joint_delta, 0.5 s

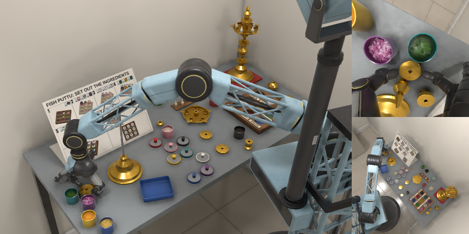R joints -62 65 13 60 -13 57 34, 387 807 15, -1 -1 -100, 76 65 -1, 51, tips 0 -39 161, 30 124 157, 0 36 163, -30 124 157. Torso joints 459. Base. Camera -792 842 1284, 74 -25 -63, -32 -95 0

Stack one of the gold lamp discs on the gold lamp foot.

R499502500500500498501480t500504498i500499502m500494496r500498502 B500500500
